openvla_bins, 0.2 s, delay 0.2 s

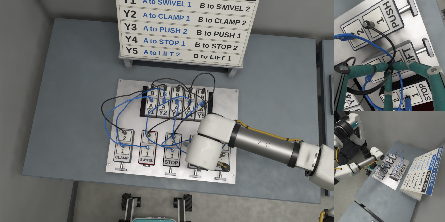R 108 141 1013, 6 12 99, -87 49 -1, 6, tips 0 -8 198, 9 8 199, -8 2 198. Base. Camera 1083, -1 -24 -97

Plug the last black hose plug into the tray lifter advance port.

127 129 129 128 128 128 0 128 120 131 138 134 133 119 134 133 128 128 128
